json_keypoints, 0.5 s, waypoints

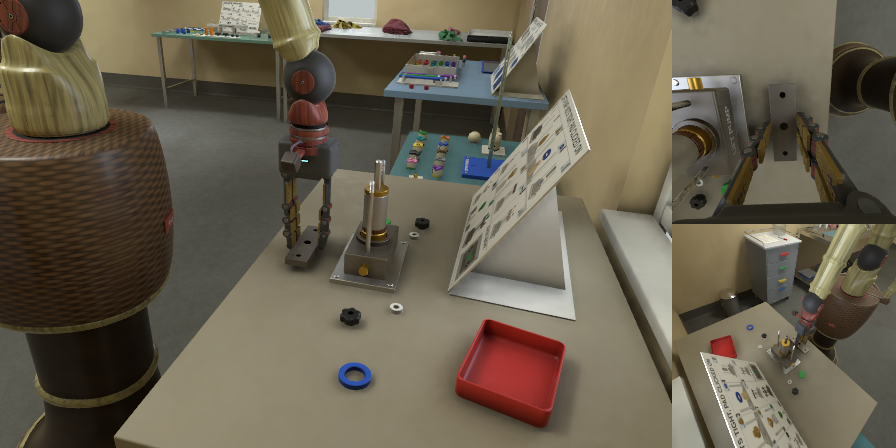R 479 -104 837, 0 0 -100, -96 28 0, 39. Base. Camera 495 -913 1263, 4 89 -44, 100 -3 3
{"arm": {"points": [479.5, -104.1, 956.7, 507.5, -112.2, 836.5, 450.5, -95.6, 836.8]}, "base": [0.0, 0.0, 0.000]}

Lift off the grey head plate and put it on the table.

{"arm": {"points": [479.8, -104.6, 945.4, 502.6, -111.2, 825.4, 456.8, -97.9, 825.4]}, "base": [0.1, -0.1, 0.000]}
